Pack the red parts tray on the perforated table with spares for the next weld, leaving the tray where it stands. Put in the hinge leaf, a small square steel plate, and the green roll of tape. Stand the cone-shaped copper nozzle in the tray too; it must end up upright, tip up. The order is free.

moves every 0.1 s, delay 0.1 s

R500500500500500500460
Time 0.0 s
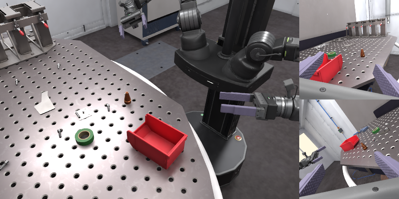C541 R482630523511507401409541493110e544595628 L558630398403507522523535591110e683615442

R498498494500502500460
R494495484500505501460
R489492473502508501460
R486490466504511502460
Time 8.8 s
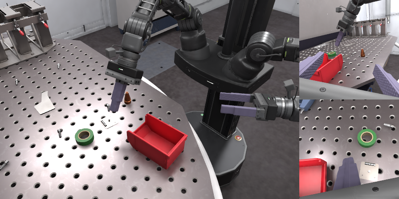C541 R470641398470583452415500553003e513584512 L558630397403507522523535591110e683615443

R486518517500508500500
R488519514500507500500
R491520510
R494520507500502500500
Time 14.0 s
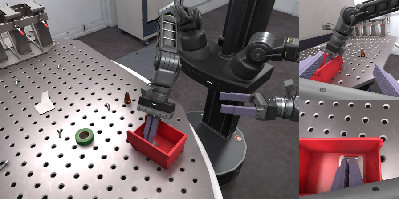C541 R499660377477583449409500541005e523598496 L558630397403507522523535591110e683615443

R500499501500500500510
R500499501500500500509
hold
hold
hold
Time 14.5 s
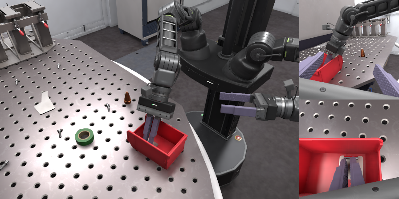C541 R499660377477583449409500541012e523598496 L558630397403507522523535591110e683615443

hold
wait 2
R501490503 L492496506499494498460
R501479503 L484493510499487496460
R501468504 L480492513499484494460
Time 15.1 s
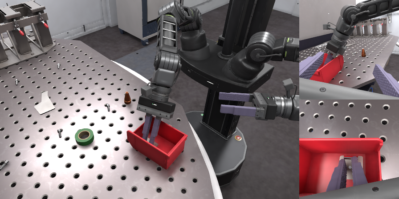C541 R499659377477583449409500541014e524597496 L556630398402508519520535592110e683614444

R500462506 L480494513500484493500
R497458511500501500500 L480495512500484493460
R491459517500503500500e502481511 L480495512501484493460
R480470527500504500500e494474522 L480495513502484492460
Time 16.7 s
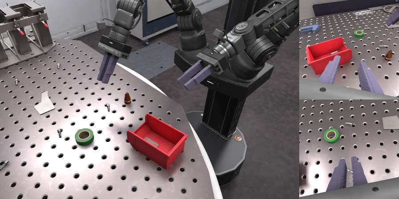C541 R457631428462581456424500565014e512568537 L528626414423548457466525590041e651560475

R469496538500506500500 L493500506503497497500e487495505
R473497534500505500500 L492500507503497497500e489496499
R477497529500504500500 L491500507504496497500e490497494
R482497523500503500500 L489502509505497496500e489499488
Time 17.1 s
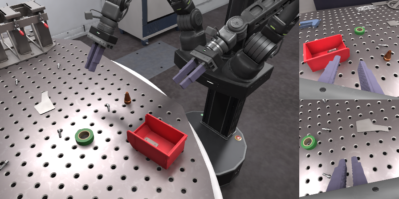C541 R443630445458581459430500572014e512566546 L524626416428553456462523590041e645557477

R486498517 L486503511506498494500
R493498509 L482505513508498493500
R498499503 L479506515509499492500
L476509517510501491500
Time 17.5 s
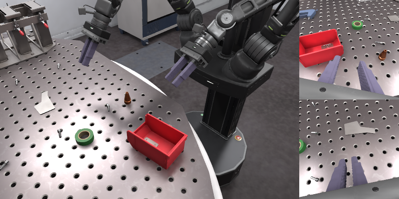C541 R436630452457581460432500573014e511566550 L518628421435563459460518590041e639557471

L472512519511503490500
L469515520511506490500
L467518521510509491500
L468519519508511494500
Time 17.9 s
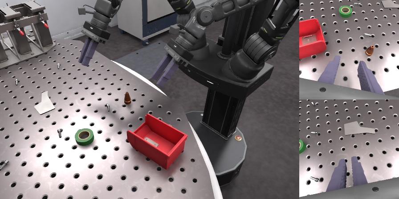C541 R436630452457581460432500573014e511566550 L505634428444578473466508594041e624557460

L472517516505511498500
R502499501 L478513512503510501500
L483510509502508502500
L491506505502505501500
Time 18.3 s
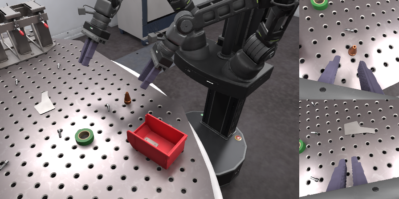C541 R436630452457581460432500573014e511566550 L492642435446583489482501598041e610562452

hold
hold
hold
hold
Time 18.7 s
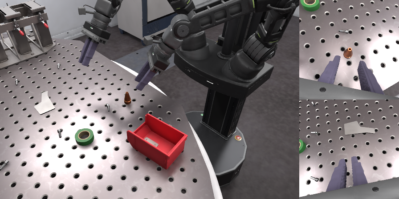C541 R436630452457581460432500573014e511566550 L490643437445583493487500599041e608563450

hold
R501499500
R502499499 L502498501
hold
hold
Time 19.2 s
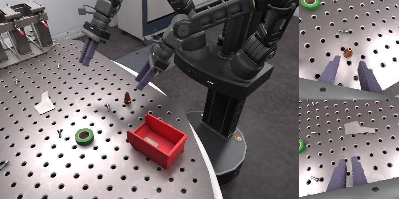C541 R436630452457581460432500573014e511566550 L490643437445583493486500599041e609563450

hold
L493504499
L486510498499500500500
L482514497
L481515497
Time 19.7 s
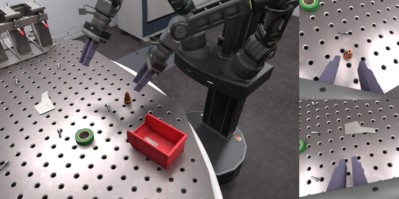C541 R436630452457581460432500573014e511566550 L487645436445583492487500599041e605564449

R501499501 L483517497
L487518498
L491516500
L494514500
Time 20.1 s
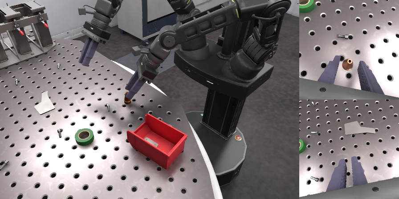C541 R436630452457581460432500573014e511566550 L479653434445583492486500599041e596569446

L496512499
L498511500
L499508500
L500506500
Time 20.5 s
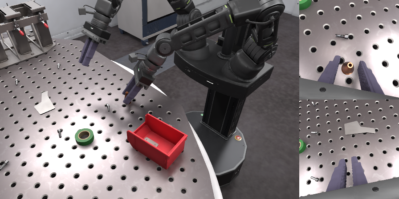C541 R436630452457581460432500573014e511566550 L476659434445583492486500599041e593571445

hold
hold
hold
L501499501500500500479
hold
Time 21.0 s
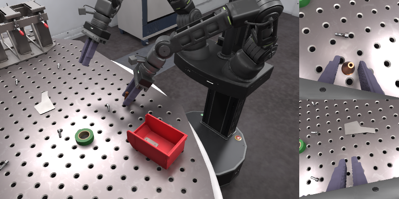C541 R436630452457581460432500573014e511566550 L476661434445583492487500599041e592572445

hold
hold
hold
hold
hold
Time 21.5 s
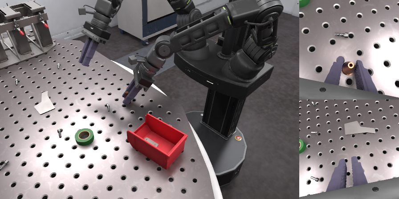C541 R436630452457581460432500573014e511566550 L476661434445583492487500599027e592572445

hold
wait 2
L501491500
L501482499
L503473497500497500500
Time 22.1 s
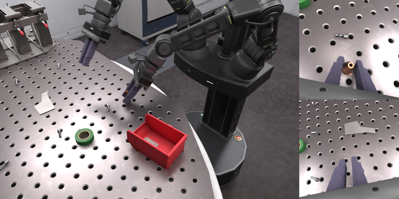C541 R436630452457581460432500573014e511566550 L476658434445583492486500599026e592571445

L506467492500494501500
L512464480500491500500
L518467469500487500500
L522475460500485500500
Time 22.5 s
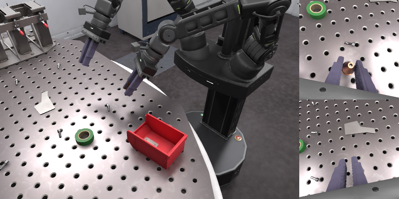C541 R436630452457581460432500573014e511566550 L480644428446583486476500597026e598568447

L525484455500484500500
L527491453500483500500
L528495452499483500500
L528497452499483500500
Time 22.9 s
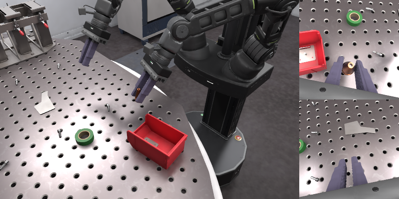C541 R436630452457581460432500573014e511566550 L491638408450583473452500588026e604565448

L528498453500483500500
L528499454500483500500
L527500456500485500500
L524499461499488500500
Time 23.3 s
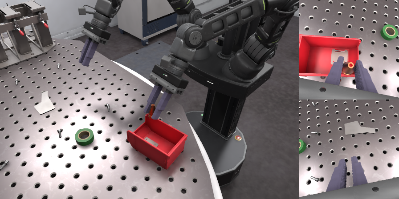C541 R436630452457581460432500573014e511566550 L503638387459583462432499573026e607565447

L520499466499490500500
L516499473500493500500
L512499481500495500500e497502498
L507499490
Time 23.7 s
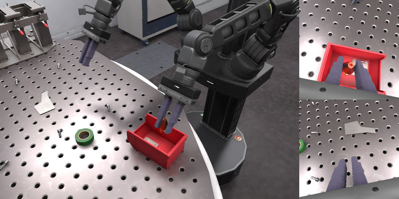C541 R436630452457581460432500573014e511566550 L511638373464583457423500563026e607566445

hold
hold
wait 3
L501499502
hold
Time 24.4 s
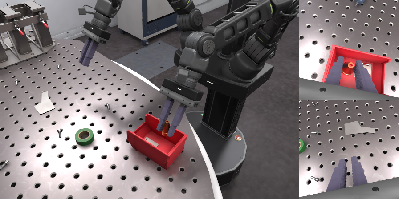C541 R436630452457581460432500573014e511566550 L512638371465583456422500562026e607566445

L500498501
hold
hold
L499508499
